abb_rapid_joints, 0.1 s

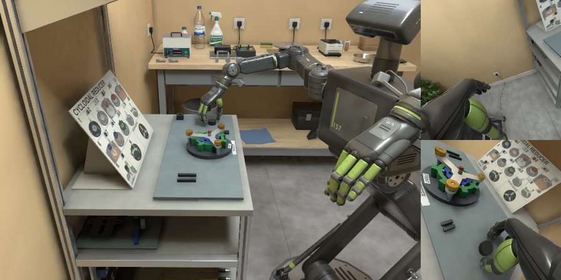R joints 82 111 -91 104 105 -47 -24, 330 -544 39, -2 -1 -100, 98 19 -2, 50, tips 15 15 124, 23 79 126, 6 80 125, -10 40 67, -22 39 59. L joints 116 80 -72 129 -87 97 -130, 349 305 261, 0 0 -100, -100 -1 0, 96, tips 15 12 123, 21 -106 124, 4 -106 125, -13 -107 122, -28 -104 102. Torso joints 359. Base. Camera 781 691 618, -30 -83 -46, -94 34 1
T_ROB_R: MoveAbsJ [82.2,110.5,-90.8,104.0,104.5,-47.5,-23.9], vmax, fine, tool0;
T_ROB_R: g_MoveTo 49.6;
T_ROB_R: Set_thumb [14.8,14.6,124.5];
T_ROB_R: Set_index [23.4,78.7,125.6];
T_ROB_R: Set_middle [6.5,79.5,125.0];
T_ROB_R: Set_ring [-9.9,40.4,66.5];
T_ROB_R: Set_little [-21.6,38.5,59.2];
T_ROB_L: MoveAbsJ [116.2,79.8,-72.2,129.4,-86.8,97.1,-130.0], vmax, fine, tool0;
T_ROB_L: g_MoveTo 96.0;
T_ROB_L: Set_thumb [15.1,12.0,123.1];
T_ROB_L: Set_index [21.1,-105.7,124.2];
T_ROB_L: Set_middle [4.0,-106.2,125.3];
T_ROB_L: Set_ring [-12.5,-106.9,121.5];
T_ROB_L: Set_little [-28.1,-104.4,102.2];
Set_torso [359.1];
Set_base [0.0,0.0,0.0];

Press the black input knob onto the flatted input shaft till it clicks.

T_ROB_R: MoveAbsJ [81.9,110.5,-91.6,104.0,104.5,-46.4,-24.0], vmax, fine, tool0;
T_ROB_R: Set_thumb [14.9,14.2,124.5];
T_ROB_R: Set_index [23.4,78.8,125.6];
T_ROB_R: Set_middle [6.1,79.7,125.0];
T_ROB_R: Set_ring [-10.7,40.4,66.0];
T_ROB_R: Set_little [-21.1,38.3,58.8];
Set_base [0.0,-0.1,0.0];
